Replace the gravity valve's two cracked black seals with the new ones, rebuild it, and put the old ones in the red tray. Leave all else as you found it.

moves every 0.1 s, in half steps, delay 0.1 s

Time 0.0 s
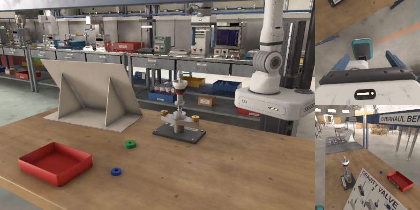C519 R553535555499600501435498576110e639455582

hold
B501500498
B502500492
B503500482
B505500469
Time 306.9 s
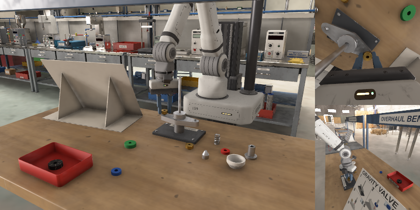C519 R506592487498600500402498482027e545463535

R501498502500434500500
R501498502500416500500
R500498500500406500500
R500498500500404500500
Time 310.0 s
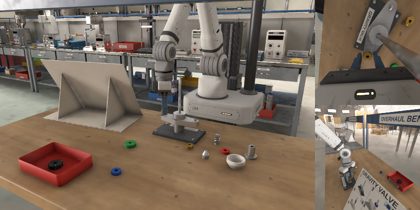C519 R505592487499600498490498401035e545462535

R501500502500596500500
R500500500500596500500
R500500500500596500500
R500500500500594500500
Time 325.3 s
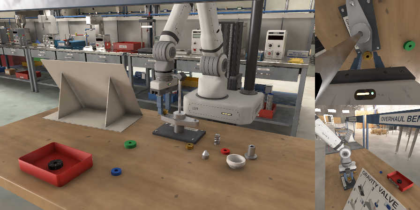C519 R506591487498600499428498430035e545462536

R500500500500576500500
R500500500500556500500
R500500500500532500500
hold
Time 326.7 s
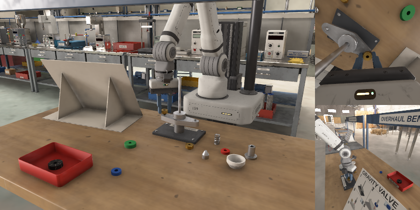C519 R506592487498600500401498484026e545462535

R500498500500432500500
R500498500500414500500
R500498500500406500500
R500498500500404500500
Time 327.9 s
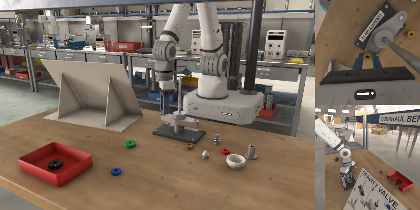C519 R505591486500600498529499404026e545462536

hold
hold
hold
R500498500500500500505
R500496500
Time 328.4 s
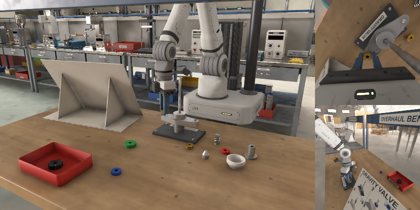C519 R505591486500600498533499406026e545462536

R500492500
R500490500
R500488500
R500488500
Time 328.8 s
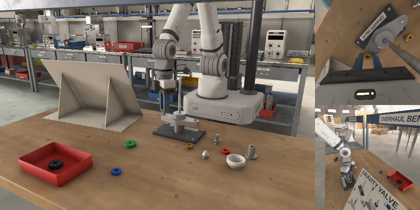C519 R505590486500600498533498406027e546462536

R500486500
R500488500
R501488502
R501490502
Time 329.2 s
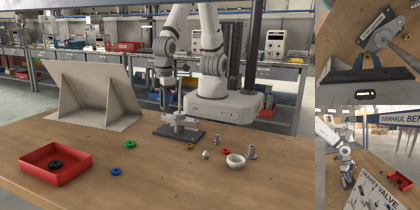C519 R505587486500600498533499406027e547461538

R500492500
hold
hold
hold
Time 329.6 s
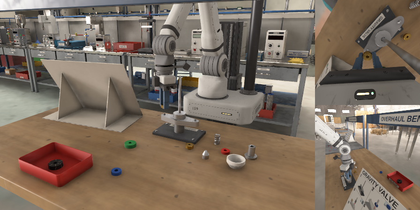C519 R505586486500600498533499406027e547461539

R494500487500502500500
R485500471500504500500
R477498453500508500500
R473500443500512500500
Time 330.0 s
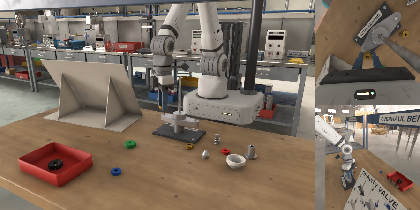C519 R503586482500600499532499405027e546462537

R477504435500520500500
R483510434500526500500
R495516443500530500500
R502520457498534501500
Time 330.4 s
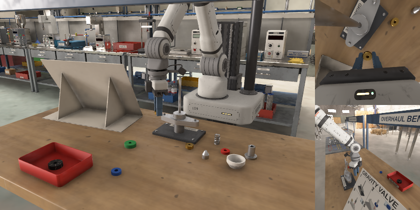C519 R499587471500600499519499402027e541466528

R508524465498534501500
R508528470498532501500
R507538475500528500500
R506544484500520500500
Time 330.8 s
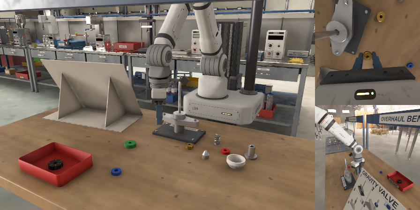C519 R501593462499600499492499400027e540470521

R503544491500512500500
R501542497
R500538500
R500532500
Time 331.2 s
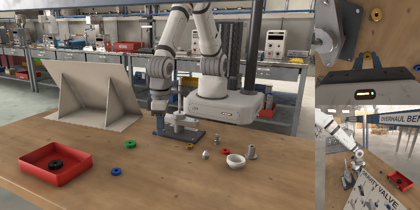C519 R501602460499600499485499401027e537474515

R500524500
R500518500
hold
R501502502
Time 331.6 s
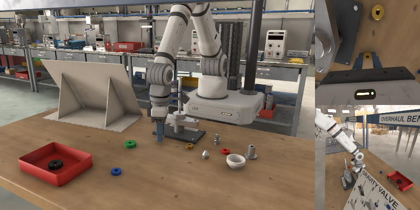C519 R501607460499600499485499401027e535477512

hold
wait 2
R500502500
hold
R500504500
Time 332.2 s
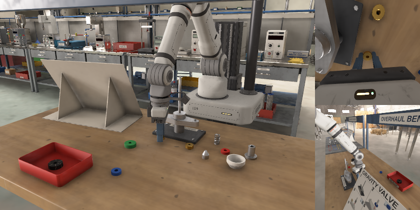C519 R501608460499600499485499401027e535477512

hold
R500502500
R500502500
R500502500
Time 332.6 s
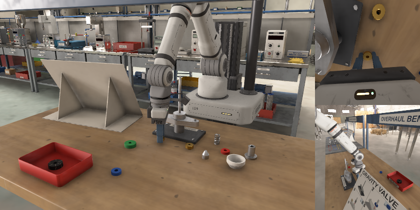C519 R501608460499600499485499401027e535478511

R500502500
R501502502
R501504502
hold
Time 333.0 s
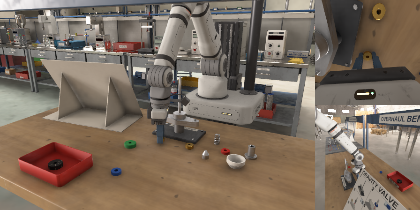C519 R501609460499600499485499401027e534478511

R500502500
R500502500
R498502501
R498502501
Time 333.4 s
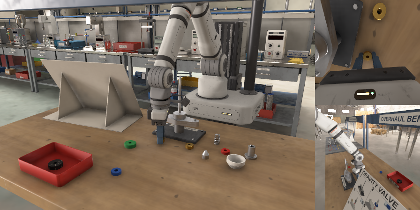C519 R501610460499600499485499401027e534478511

R500504500
R500500500
hold
hold
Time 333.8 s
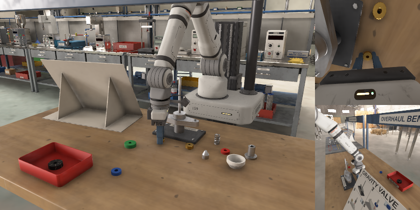C519 R501610461499600499485499401027e534478511

hold
hold
hold
R500500500500500500515
R500500500500500500510
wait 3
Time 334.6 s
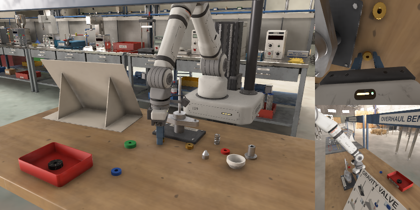C519 R501610460499600499485499401037e534478511

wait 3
R500490500500500500523
R500478500
R501464502
R503456501500502500500
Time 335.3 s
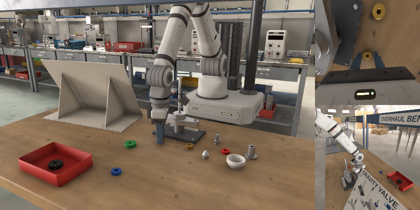C519 R501608460499600499485499401040e535477512

R505444497500512500500
R509434492500524500500
R513434491500532500500
R515440490500536500500
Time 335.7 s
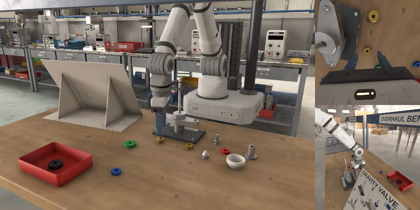C519 R502597460499600499477499403060e539472517

R515446487500538500500
R515448487500540500500
R515450490500540500500
R515452490500538500500
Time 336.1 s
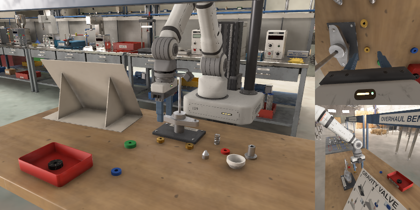C519 R506585458498600499451498413060e543468522

R518458490500538500500
R519462492499538498500
R523470494499538498500
R525474495502538499500
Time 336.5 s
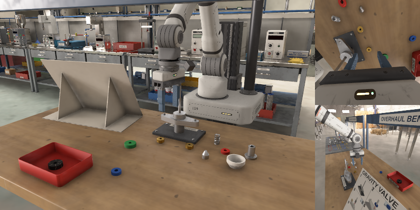C519 R509576456498600499429498430060e547466525

R527480493502538499500
R527484496500540500500
R529488500500540500500
R532490500500538500500
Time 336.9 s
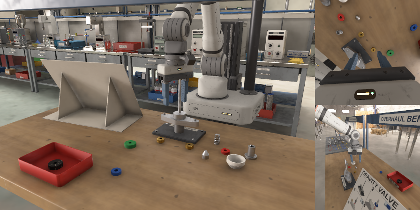C519 R515571455498600500412499453060e550464527

R532492500500538500500
R530494501500538500500
R530494501500538500500
R530494498500538500500
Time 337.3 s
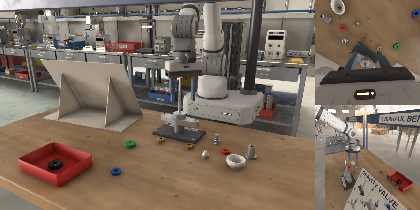C519 R522569455498600501402498479060e553463529

R530496498500538500500
R532496500499538498500
R532496500499538498500
R532494500500540500500
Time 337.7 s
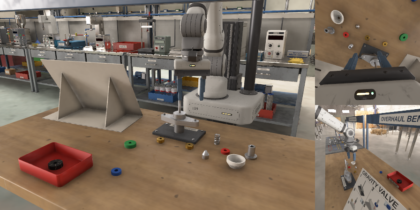C519 R529569455498600501400498507060e556462530

R532494500500540500500
R532494500500538500500
R530496501500538500500
R531496503498538501500
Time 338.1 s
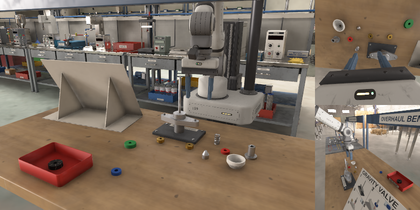C519 R535567455498600501406498535060e558461532

R528498505495538503500
R523498508495538506500
R517502515494536509500
R513502515492536510500
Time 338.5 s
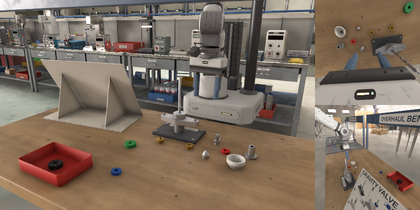C519 R541567456496600499420497560060e561460535

R508504522490534514500
R503506525489532520500
R499508530489528522500
R494508533487526524500
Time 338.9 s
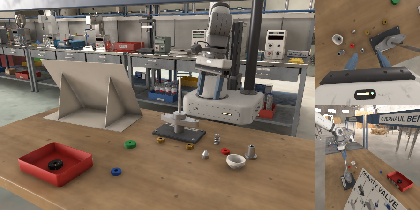C519 R543568460485599495438495578060e564458540

R489508537485524525500
R487508538485524527500
R487508538486524529500
R487510538486524529500
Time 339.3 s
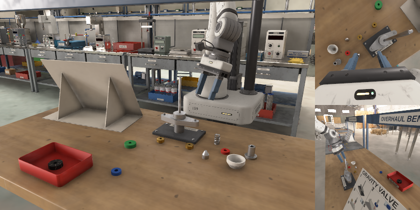C519 R541570467466593489454493589060e567457547

R485512537487524526500
R485512537487524526500
R479516536485524527500
R475522534487524526500
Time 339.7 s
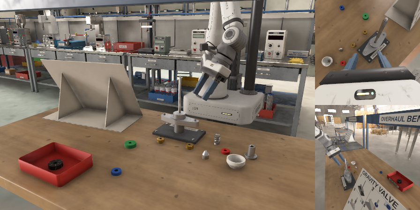C519 R537572474446583488471495596060e568456549

R470528523491518518500
R468532510495510511500
R469534504497504507500
R473530499
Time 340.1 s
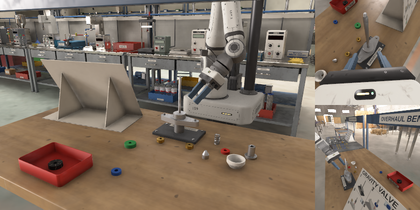C519 R531578479434574490483499599060e569458542

R481522496500500500500
R486514497
R493506500
hold
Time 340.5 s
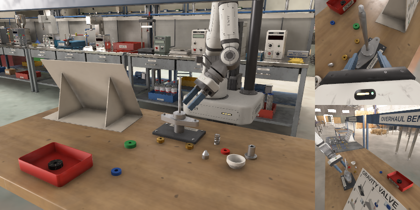C519 R527583479433573490484499599060e568459536

R500500500
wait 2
R497502499
R494506499
R492510498
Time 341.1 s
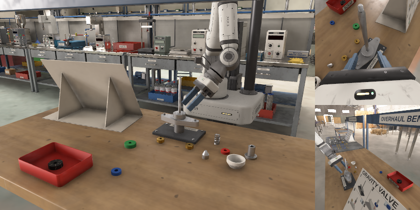C519 R526584479433573490484499599060e567460535

R489512498
R484516499
R482518498
R482518498
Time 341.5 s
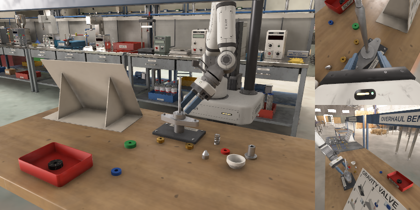C519 R523587478433573490484499599060e566461532

R483516497
R486516497
R489514498
R492510498
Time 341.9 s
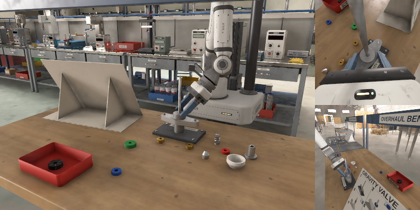C519 R520590478433574490484499599060e564462527

R493506500
R494504499
hold
hold
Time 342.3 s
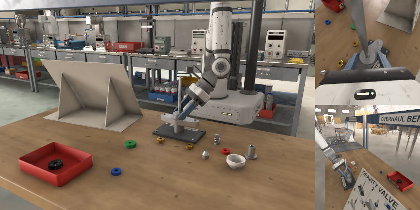C519 R518592477433573490484499599060e563463525

hold
R500498500500500500492
hold
R500500500500500500492
R500500500500500500492
hold
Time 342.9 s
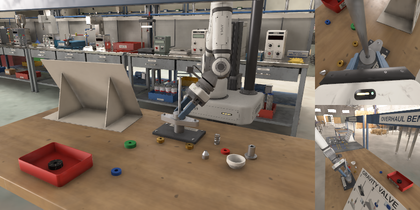C519 R518592477433573490484499599051e563463525

R500500500500500500492
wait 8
R500498500
hold
R500496500
R500494500
R500492500
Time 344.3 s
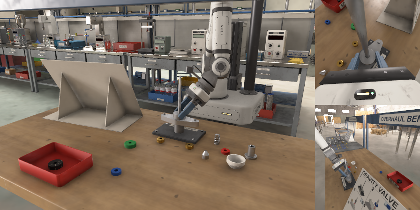C519 R518592477433574490484499599047e563463526

R502490499
R503488501
R501488502
R500490500
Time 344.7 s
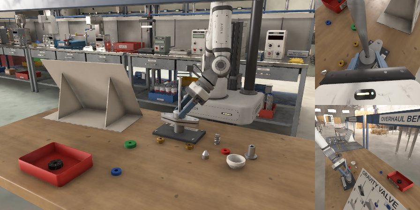C519 R518590477433574490484499599047e563463527

R500490500
R502490499
R503490501
R500490500
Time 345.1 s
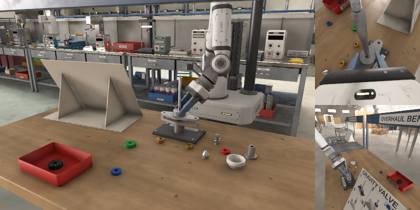C519 R518589477433574490484499599047e564462528

R503488501
R503486501
R503488501
R500490500
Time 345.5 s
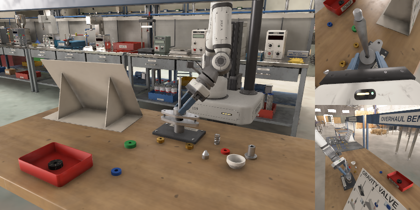C519 R518587477433574490484499599047e564461530

R500490500
R501490502
R503490501
R503490501
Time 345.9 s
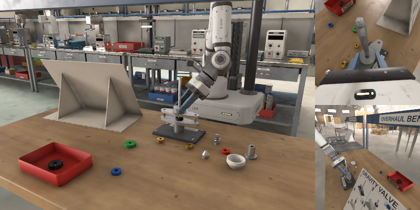C519 R518586477433574490484499599047e564461532

R502490499
R502490499
R502490499
R503490501
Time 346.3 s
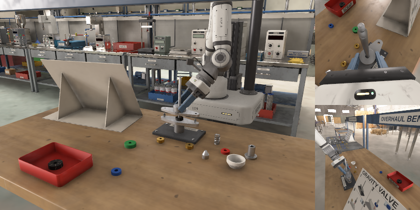C519 R518584477433574490484499599047e564460533

R503490501
hold
R500492500
hold
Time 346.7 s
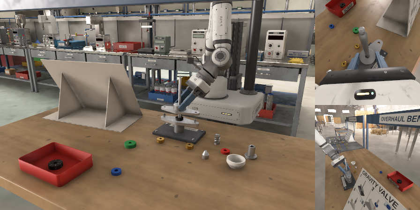C519 R518583477433574490484499599047e564460534

hold
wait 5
R501494502
R501490502
R501486502
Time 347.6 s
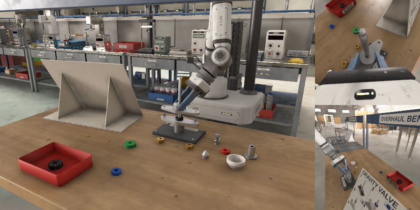C519 R518583477433574490484499599047e564460535

R500486500
R500486500
R500484500
R503482501
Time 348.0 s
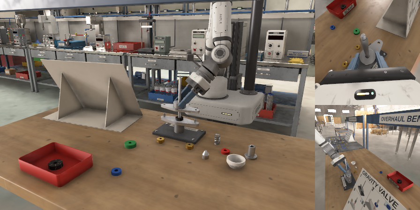C519 R518581477433574490484499599047e565459537

R503484501
R501484502
R500484500
R500484500
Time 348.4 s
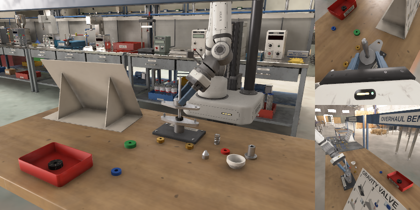C519 R518578477433574490484499599047e565458540

R503484501
R503484501
R500484500
R500486500
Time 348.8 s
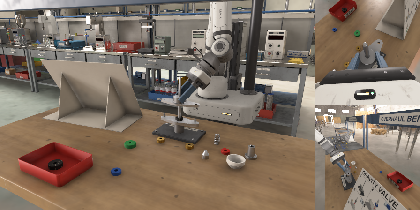C519 R518575477433574490484499599047e565458542

R501486502
R501484502
R501484502
R500484500
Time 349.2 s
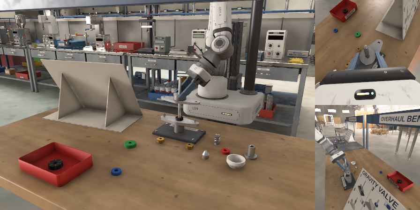C519 R518573477433574490484499599047e566457545

R502486499
R503486501
R503484501
R503484501
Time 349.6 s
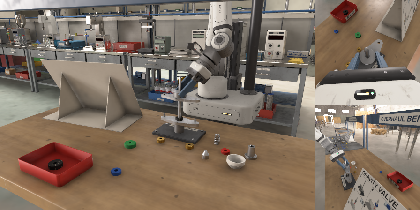C519 R518570477433574490484499599047e566457547

R503484501
R503484501
R502484499
R502484499
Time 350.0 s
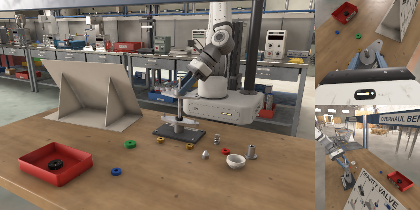C519 R518568477433574490484499599047e566456549

R503484501
R501484502
R501484502
R501484502
